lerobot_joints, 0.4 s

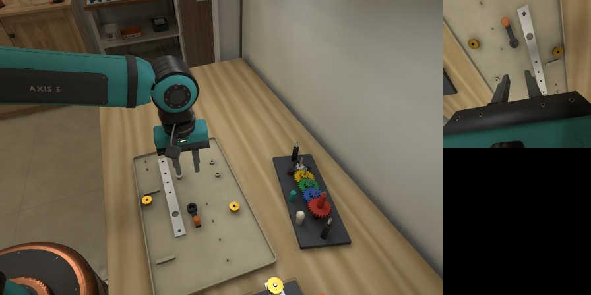R joints -10 2 105 0 73 -81, 656 101 892, 1 0 -100, -100 -2 -1, 32. Camera 673 -363 1381, 10 72 -69, 98 -18 -4
{"j1.pos": -9.7, "j2.pos": 1.6, "j3.pos": 105.1, "j4.pos": -0.3, "j5.pos": 72.8, "j6.pos": -81.4, "grip.pos": 29}

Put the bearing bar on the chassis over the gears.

{"j1.pos": -9.9, "j2.pos": -1.5, "j3.pos": 114.8, "j4.pos": -0.2, "j5.pos": 66.7, "j6.pos": -87.6, "grip.pos": 29}
